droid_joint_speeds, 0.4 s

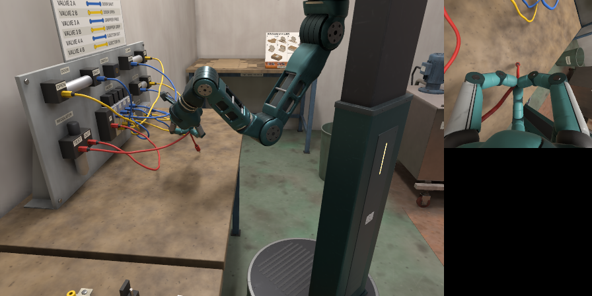R joints -80 29 109 -38 -108 153, 296 358 922, 50 -42 -76, -40 -89 23, 2, tips 0 -11 136, 6 4 135, -9 5 136. Torso joints 586. Base. Camera -510 860 1290, 71 -56 -42, -62 -78 -2

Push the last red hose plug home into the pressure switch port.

[-0.03, -0.21, -0.31, 0.06, 0.34, 0.36, 1.00, 0.000, 0.000, 0.000, 0.000, 0.000, 0.000, 0.000, 0.000, 0.000, 0.000, 0.000, 0.000, 0.000]
